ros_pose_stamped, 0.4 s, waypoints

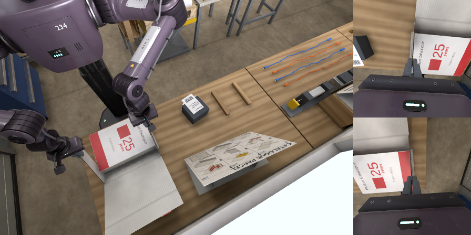R 494 -143 205, 1 0 -100, 1 -100 0, 3. L 494 167 205, 1 -1 -100, 0 -100 1, 3. Base. Camera 803 160 908, -36 19 -91, 45 89 1
right_pose: {position: {x: 0.4943, y: -0.1434, z: 0.2046}, orientation: {x: 1.000, y: 0.003, z: 0.005, w: 0.000}}
right_gripper: {position: 0.0029}
left_pose: {position: {x: 0.4939, y: 0.1669, z: 0.2052}, orientation: {x: 1.000, y: 0.001, z: 0.005, w: 0.003}}
left_gripper: {position: 0.0029}
base: {forward: 0.0000, left: 0.0000, turn_left: 0.000}

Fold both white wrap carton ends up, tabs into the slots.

right_pose: {position: {x: 0.4871, y: -0.1439, z: 0.2020}, orientation: {x: 1.000, y: 0.003, z: 0.001, w: 0.003}}
right_gripper: {position: 0.0036}
left_pose: {position: {x: 0.4870, y: 0.1669, z: 0.2029}, orientation: {x: 1.000, y: 0.002, z: 0.001, w: 0.002}}
left_gripper: {position: 0.0039}
base: {forward: 0.0000, left: 0.0001, turn_left: 0.000}
